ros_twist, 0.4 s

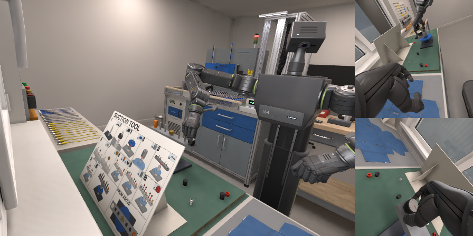R 498 -197 976, -2 -2 -100, 89 46 -3, 24, tips 12 14 104, 12 65 105, 6 36 62, -8 34 55, -18 33 50. L 440 210 982, -21 -15 -96, -57 82 0, 17, tips 14 -19 90, 14 -60 92, 5 -37 62, -8 -34 55, -18 -33 50. Base. Camera 1056 289 1273, -66 -70 -27, -74 67 8

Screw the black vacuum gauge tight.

right_twist: {linear: {x: 0.003, y: 0.002, z: 0.002}, angular: {x: 0.00, y: -0.02, z: 1.25}}
right_gripper: {position: 0.025}
right_thumb: {thumb_x: 0.000, thumb_y: 0.000, thumb_z: 0.000}
right_index: {index_x: 0.000, index_y: 0.000, index_z: 0.000}
right_middle: {middle_x: 0.000, middle_y: 0.000, middle_z: 0.000}
right_ring: {ring_x: 0.000, ring_y: 0.000, ring_z: 0.000}
right_little: {little_x: 0.000, little_y: 0.000, little_z: 0.000}
left_twist: {linear: {x: 0.001, y: 0.000, z: 0.000}, angular: {x: 0.00, y: 0.00, z: 0.00}}
left_gripper: {position: 0.017}
left_thumb: {thumb_x: 0.000, thumb_y: 0.000, thumb_z: 0.000}
left_index: {index_x: 0.000, index_y: 0.000, index_z: 0.000}
left_middle: {middle_x: 0.000, middle_y: 0.000, middle_z: 0.000}
left_ring: {ring_x: 0.000, ring_y: 0.000, ring_z: 0.000}
left_little: {little_x: 0.000, little_y: 0.000, little_z: 0.000}
cmd_vel: {linear: {x: 0.000, y: 0.000}, angular: {z: 0.000}}
